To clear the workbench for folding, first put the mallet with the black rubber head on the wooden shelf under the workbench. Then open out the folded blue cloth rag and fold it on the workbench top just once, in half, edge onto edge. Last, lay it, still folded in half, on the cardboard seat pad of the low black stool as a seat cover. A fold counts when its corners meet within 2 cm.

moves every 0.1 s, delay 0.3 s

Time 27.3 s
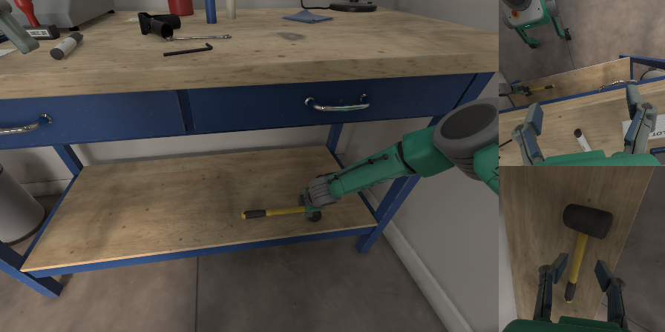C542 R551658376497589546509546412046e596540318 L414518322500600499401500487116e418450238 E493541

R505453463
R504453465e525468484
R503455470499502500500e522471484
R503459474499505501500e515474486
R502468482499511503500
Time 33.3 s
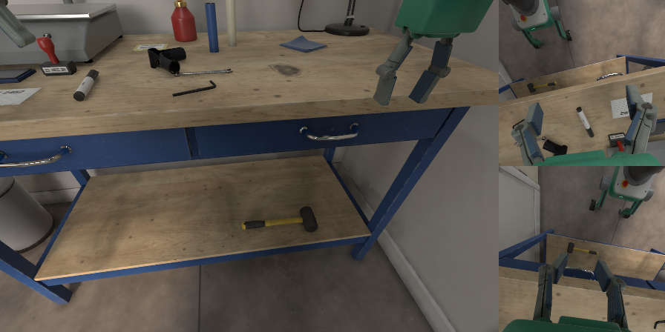C542 R556533327499600498401499490046e628488284 L414516322500600499401500487116e418449238 E493541

R499476499e499479501 L499477499e500479503
R500477499e499479501 L499478498e499479503
R500475499e499478501 L499476498e499479503
R499477499e499479501 L499477499e500479503
R499478499e499479502 L499478499e500479503
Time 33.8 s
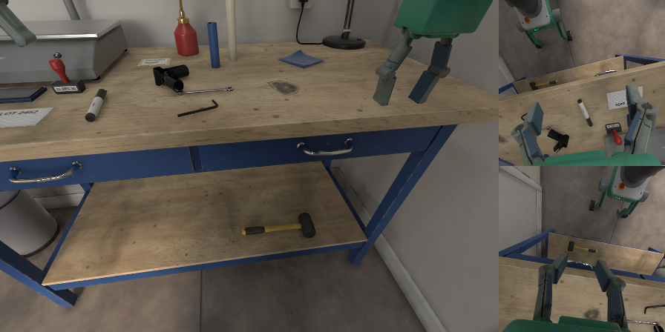C542 R556533327499600498401499490046e628489284 L414516322500600499401500487116e418450238 E493541

R499477499e499478502 L499478499e500479503
R499476498e499478501 L499476499e500479503
R499477498e499479501 L499477498e500479503
R499478499e499479502 L499478498e500479503
R499476499e499478502 L499477499e499479503
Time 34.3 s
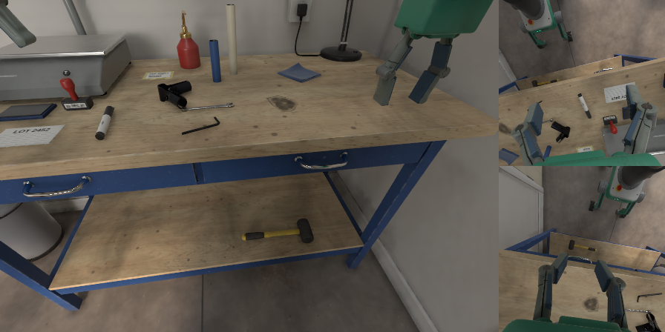C542 R557533327499600498401499490046e628487284 L414516322500600499401500487116e418449238 E493541

R499475499e499478501 L499476499e500479503
R499477498e499479501 L499478499e500479503
R500477499e499479501 L499478498e500479503
R500478499e499479501 L500478499e499479503
R499477499e499478501 L499477499e500479503
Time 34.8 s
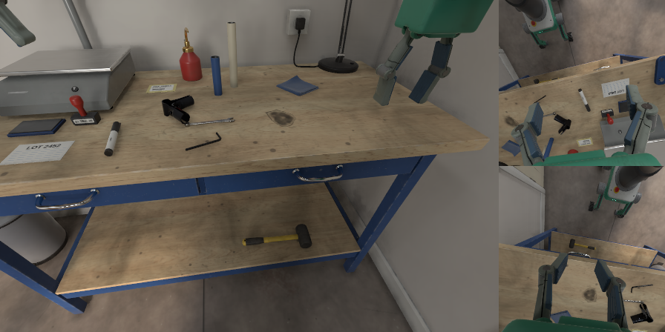C542 R556533327499600498401499490046e628488284 L414516322500600499401500487116e418449238 E493541

R499478498e499479502 L499478499e500479504
R499481499e500480502 L499482498e500479504
R499486499e500485503 L499487498e499483504
R499491499e499491502 L499491499e499491504
hold
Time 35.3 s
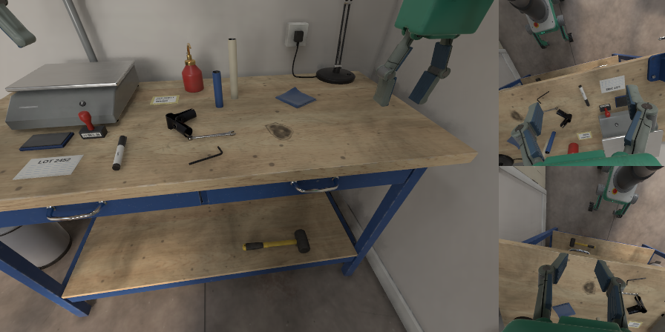C542 R557533327499600498401499490046e628488284 L414516322500600499401500487116e418449238 E493541

hold
L499498498
hold
hold
hold
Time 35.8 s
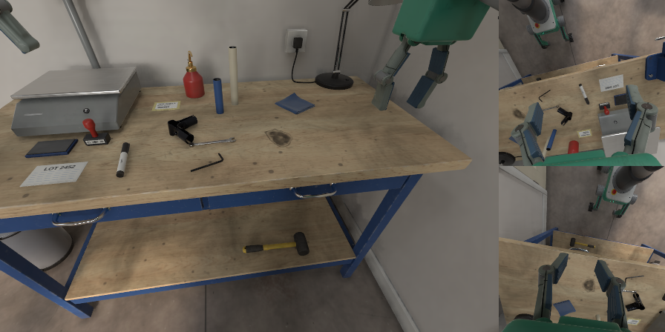C542 R557535327499600498401499490046e628489284 L414518322500600499401500487116e418450238 E493541

B508498500
B520496500
B535493500
B547490499
B556488499
B562487499
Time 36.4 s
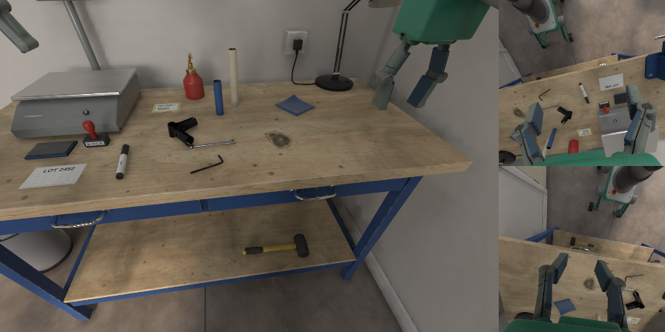C541 R557534328499600498401499490046e628490288 L414517322500600499401500487116e418450242 E493541

B565487499
B563488499
B557489500
B549491500
B537493499
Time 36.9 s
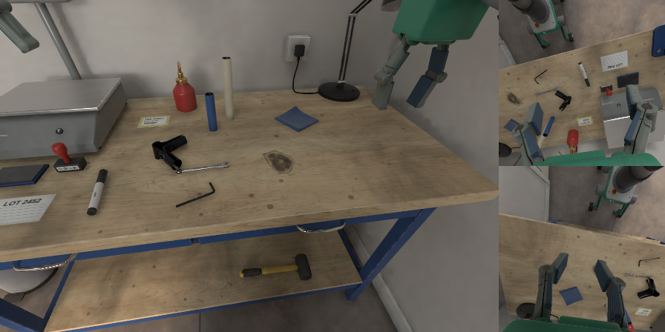C542 R557535327499600498401499490046e628489287 L414518322500600499401500487116e418450241 E493541

B524495499
B510498500
hold
hold
hold
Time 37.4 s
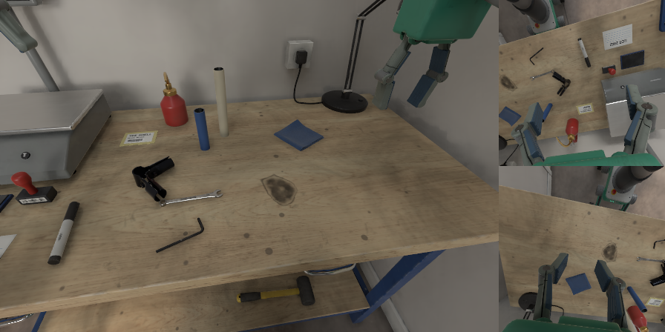C542 R556535327499600497401499490046e627489283 L414518321500600498401500487116e417450237 E493541

hold
hold
hold
hold
hold
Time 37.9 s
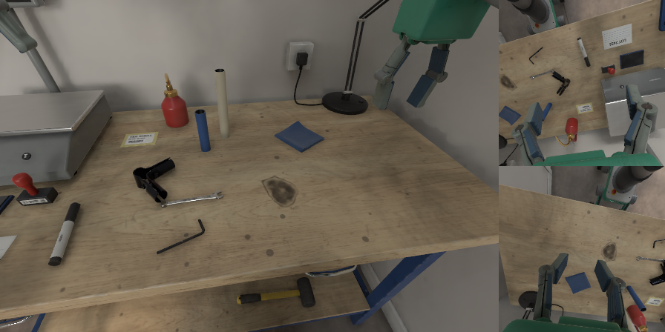C542 R556534327499600498401499490046e628489284 L414518322500600499401500487116e418450238 E493541

hold
E498500
E484496
E466492
E455490
E463492
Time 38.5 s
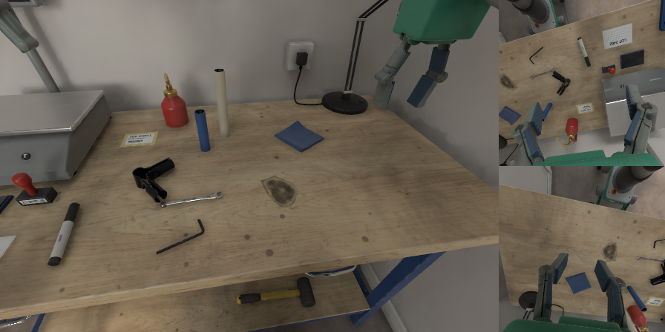C542 R556534327499600498401499489046e628489285 L413518321500600499401500487116e418450238 E493541

hold
hold
hold
hold
hold
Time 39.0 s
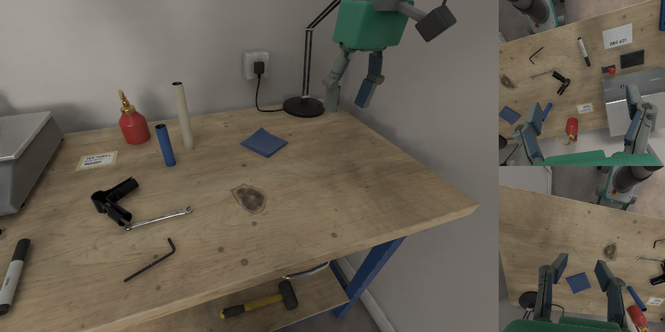C540 R539535335500600498404499473046e616490305 L399518305500600499404500471116e417451223 E483539

hold
R497502504500492500500
R495505510500484500503
R493507514500481500503
R493507514500481500503
R494507512500480500503
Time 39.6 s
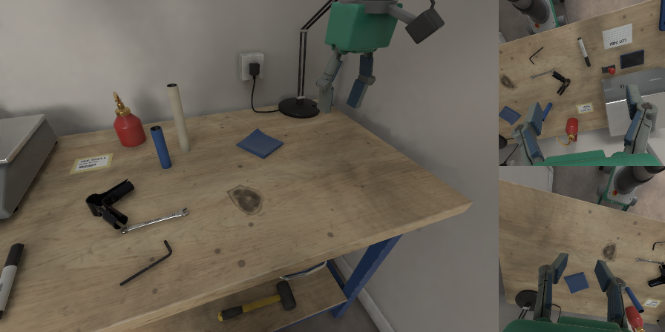C539 R537537337500600497407499462046e615491307 L398518305500600499405500470116e417451223 E483539

R494506512500480500497e491509511
R494506513500481500500e491510512
R494507513500481500500
R494507513500480500500
R493507512500480500500
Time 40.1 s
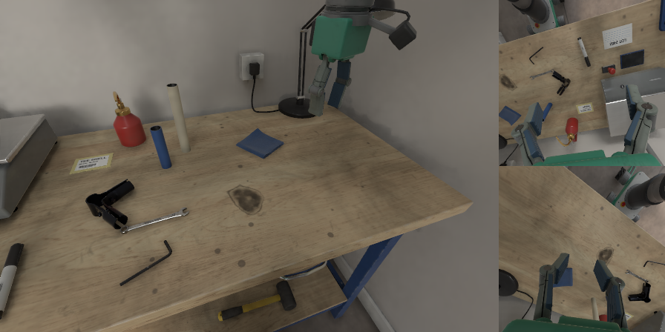C539 R535540344501600497423498436043e611493311 L398518305500600499405500470116e417451223 E483539

R493506512500481501500
R493507512500481501497
R494506512500481500507e490509510
R494506513500480500500e489510510
R494506513500481500500e489509509
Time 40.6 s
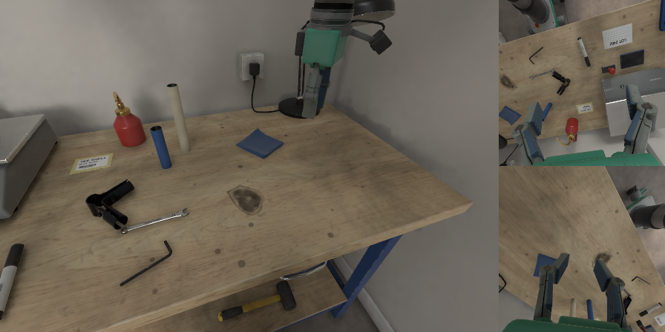C540 R532545352501600496450497413043e607497315 L398519305500600499405500470116e417451223 E483539

R494506513501481500505
R493506512501480500500
R494507512500480500500
R494507513500481500500
R494507513500481500500
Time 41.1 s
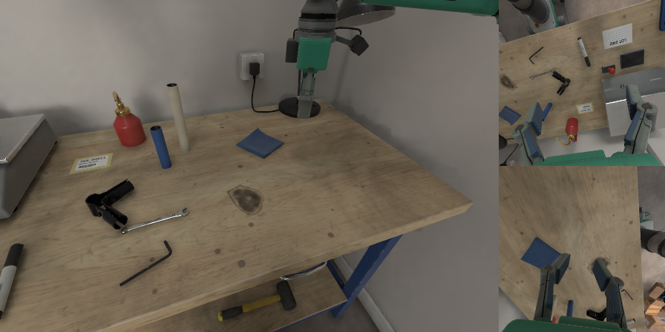C540 R528549360503600497486497401040e601501320 L398518304500600499405500470116e417451223 E483539

R494506512500481501500e488510509
R494506512500481500500e488512509
R494506513500481500500e486509508
R494507513500480500497e486507507
R494507512500480500500e487507506
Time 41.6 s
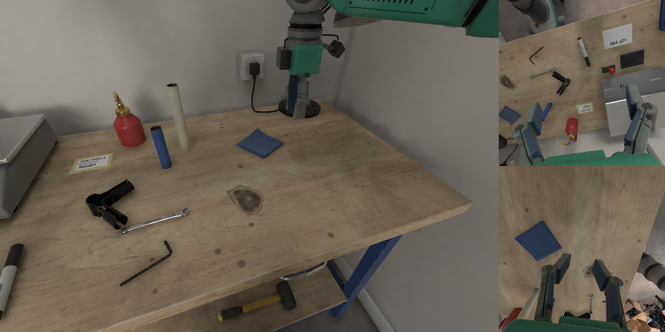C540 R525553367503600497521496402038e596505323 L398518304500600499405500470116e417451223 E483539

R494507512501481500496e487508506
R494506511501481501506e488508506
R495507510500481501500e488508506
R495507510500480500500e488508505
R495510511500481500500
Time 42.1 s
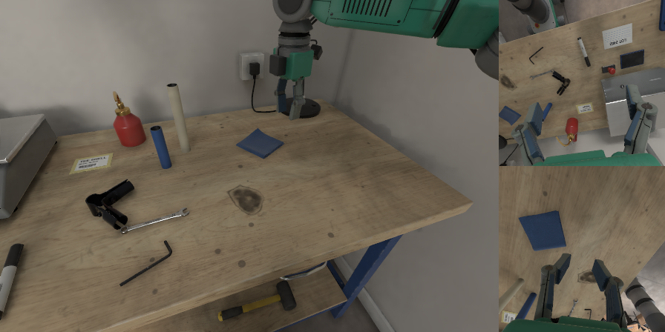C540 R522558374504600498553496415034e590509326 L398518304500600499405500470116e417451222 E483539

R493517515500485500500
R492526520500490500500
R492538522
R493543520e480527509
R496530512
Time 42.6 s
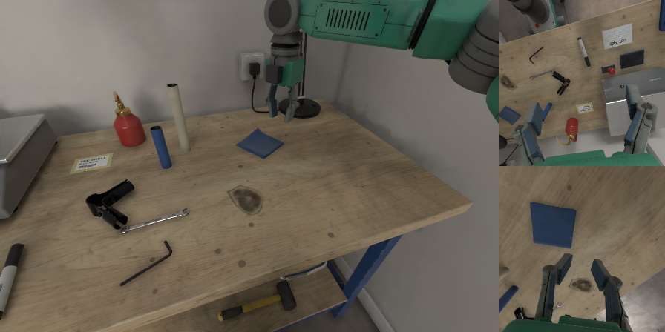C540 R519566382504600498575495434034e583514329 L399518304500600499405500470116e417451223 E483539

R498511504
hold
R500498497
R500500498
R498509498500500499500
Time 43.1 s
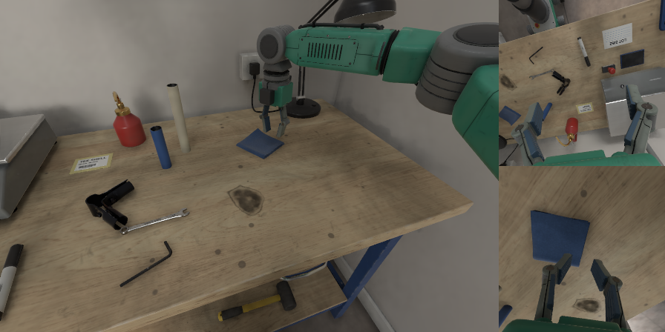C540 R517579388505600498576495435034e578521331 L399519304500600499405500470116e418451222 E483539

R495518498499500498500
R493524497499500498500
R493524497499500498500
R494521497
R496517497499499499500
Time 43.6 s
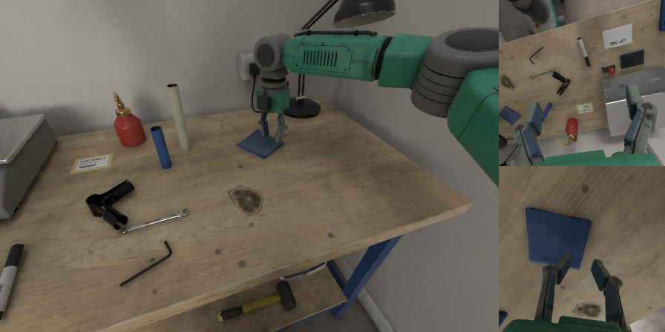C540 R515585388506600497575493435034e576523332 L399519304501600499405500470116e418451222 E483539

R498511498
R500507498
R500502499
R500501499500500499494
R499501500
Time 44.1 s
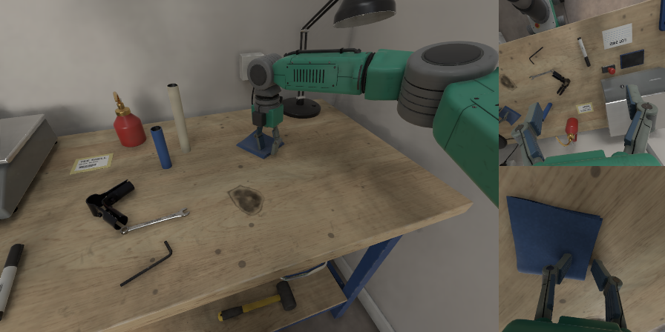C540 R513594387508600496576491435034e573527333 L399519304501600499405500470116e418451222 E483539

R499501500499500499489
R499501501498500498500
R499500501498500497484
R498500501
R498500501500500499490e491509501
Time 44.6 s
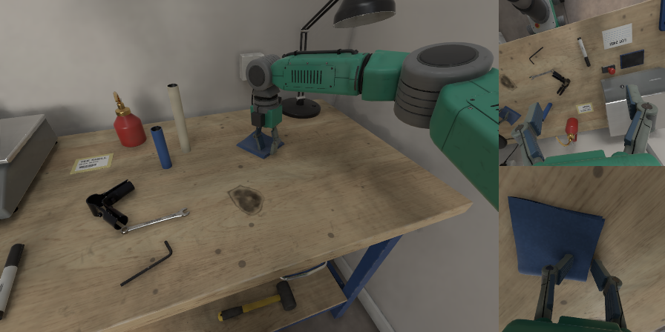C540 R513594388509599495576489435033e570527333 L399519304500600499405500470116e418451223 E483539

R499500501498501498492e486509500
R499499501497501496491
R497499501
R497499501499500499490
R498498500500500500490
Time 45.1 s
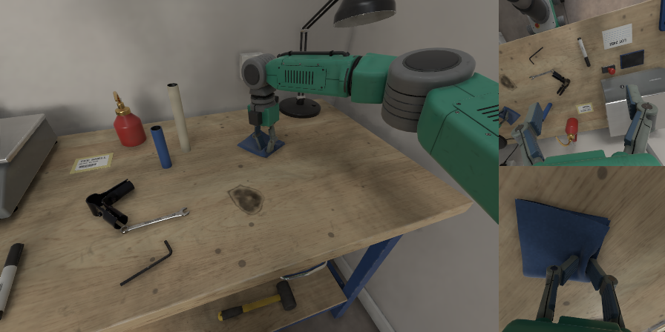C540 R512594389514599492575484435021e565529333 L399518304500600499405500470116e418451222 E483539

R499496500500500500494
R500497499500500500495
R500497499500500500495
R500498499500500500494
hold
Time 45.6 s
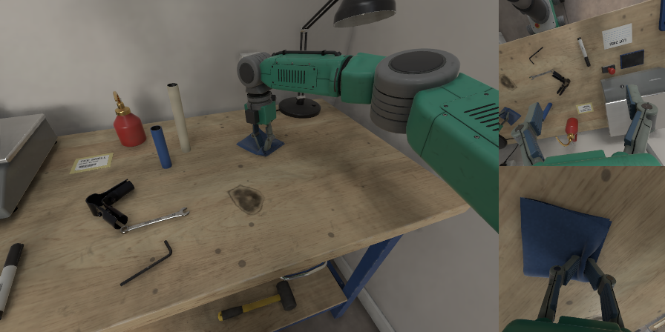C540 R511593390515598491575483436011e562529333 L399518304501600499405500470116e418451222 E483539

hold
hold
R501498498500500500490
hold
R501498499
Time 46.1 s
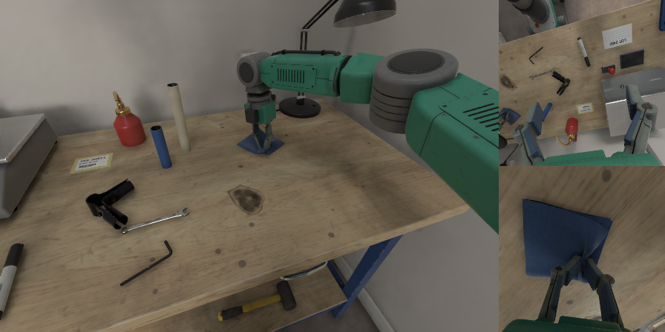C540 R511593390515598490574483436004e561529332 L399518304501600499405500470116e418451222 E483539

hold
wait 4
R501499498
hold
hold
hold
